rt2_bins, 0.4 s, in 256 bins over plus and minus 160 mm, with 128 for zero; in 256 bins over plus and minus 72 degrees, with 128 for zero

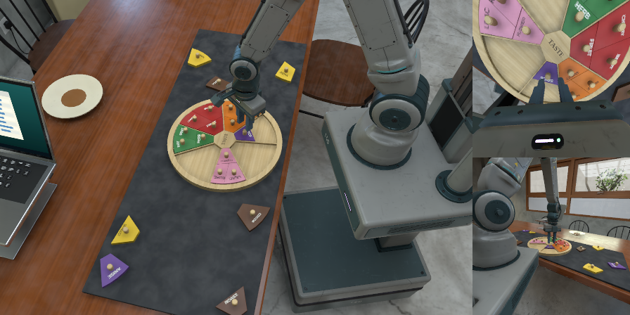R 389 -151 798, 0 0 -100, 53 -85 0, 26. Base. Camera 500 556 1661, -7 -56 -82, -99 13 -1

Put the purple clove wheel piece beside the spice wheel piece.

0 107 59 135 128 128 91 158 128 128 128
